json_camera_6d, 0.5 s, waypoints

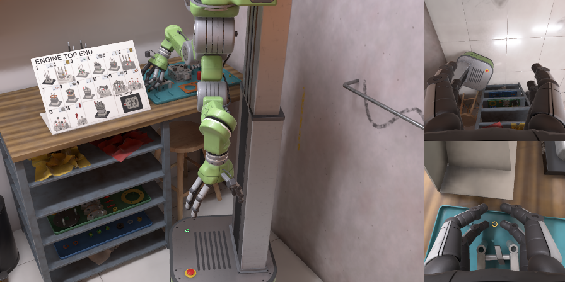R -295 -256 2119, -49 87 9, -64 -43 64, 20, tips 18 -18 146, 18 18 146, -18 18 147, -18 -18 146. L 9 174 1315, -3 84 54, -89 23 -40, 126, tips 18 74 147, 18 -74 147, -18 -74 147, -18 74 147. Base. Camera 1782, 2 -84 -54
{"right": {"position": [-0.295, -0.256, 2.119], "rotation": [-0.594, -0.258, -0.762, -0.637, -0.428, 0.641], "gripper": 0.020, "thumb": [0.018, -0.018, 0.146], "index": [0.018, 0.018, 0.146], "middle": [-0.018, 0.018, 0.147], "ring": [-0.018, -0.018, 0.146]}, "left": {"position": [0.009, 0.174, 1.315], "rotation": [0.462, 0.491, -0.738, -0.887, 0.230, -0.401], "gripper": 0.126, "thumb": [0.018, 0.074, 0.147], "index": [0.018, -0.074, 0.147], "middle": [-0.018, -0.074, 0.147], "ring": [-0.018, 0.074, 0.147]}, "base": [0.000, 0.000, 0.000]}

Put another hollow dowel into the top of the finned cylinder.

{"right": {"position": [-0.296, -0.244, 2.127], "rotation": [-0.595, -0.256, -0.762, -0.637, -0.428, 0.641], "gripper": 0.021, "thumb": [0.018, -0.018, 0.146], "index": [0.018, 0.018, 0.146], "middle": [-0.018, 0.018, 0.147], "ring": [-0.018, -0.018, 0.146]}, "left": {"position": [0.009, 0.173, 1.315], "rotation": [0.462, 0.491, -0.739, -0.887, 0.230, -0.401], "gripper": 0.126, "thumb": [0.018, 0.074, 0.147], "index": [0.018, -0.074, 0.147], "middle": [-0.018, -0.074, 0.147], "ring": [-0.018, 0.074, 0.147]}, "base": [0.000, 0.000, 0.000]}
